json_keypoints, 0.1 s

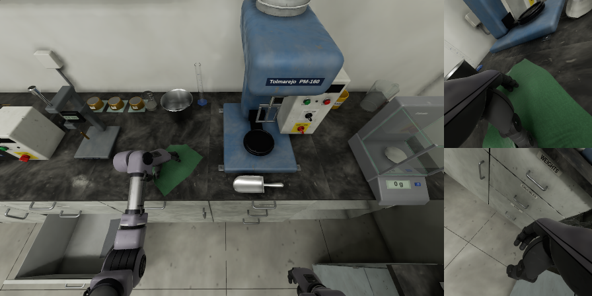R 131 -270 757, -43 0 -90, 90 0 -43, 41, tips 15 19 124, 23 75 125, 5 75 125, -11 40 66, -27 38 59. L 590 255 834, 0 1 -100, -75 66 0, 96, tips 15 14 122, 26 -108 123, 5 -109 124, -11 -40 66, -27 -38 60. Base. Head 0 57. Camera 230 0 1570, 54 0 -84, 0 -100 0
{"right": {"points": [183.1, -270.3, 865.6, 103.8, -269.9, 770.5, 159.2, -269.7, 744.0], "thumb": [15.3, 18.9, 124.3], "index": [23.1, 75.5, 125.1], "middle": [5.0, 75.1, 125.3], "ring": [-11.3, 40.2, 66.1], "little": [-27.1, 37.8, 59.1]}, "left": {"points": [589.3, 254.1, 953.6, 546.1, 293.1, 833.7, 633.2, 216.5, 833.5], "thumb": [15.3, 14.1, 122.0], "index": [26.2, -108.1, 123.1], "middle": [5.0, -108.9, 124.1], "ring": [-11.3, -40.2, 66.2], "little": [-27.0, -37.6, 59.6]}, "base": [0.0, 0.0, 0.000], "head": [-0.001, 1.002]}

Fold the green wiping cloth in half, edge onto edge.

{"right": {"points": [182.7, -270.4, 865.5, 103.2, -269.9, 770.5, 158.8, -269.8, 744.0], "thumb": [15.5, 18.4, 124.8], "index": [23.1, 75.3, 125.1], "middle": [5.0, 75.1, 125.6], "ring": [-11.6, 40.1, 65.7], "little": [-27.1, 37.7, 59.2]}, "left": {"points": [586.1, 255.7, 951.7, 542.1, 295.1, 832.2, 629.1, 218.5, 831.1], "thumb": [15.3, 12.7, 123.3], "index": [26.1, -106.5, 124.5], "middle": [5.0, -104.3, 126.1], "ring": [-11.3, -40.2, 66.3], "little": [-27.0, -37.6, 59.9]}, "head": [0.001, 1.002]}
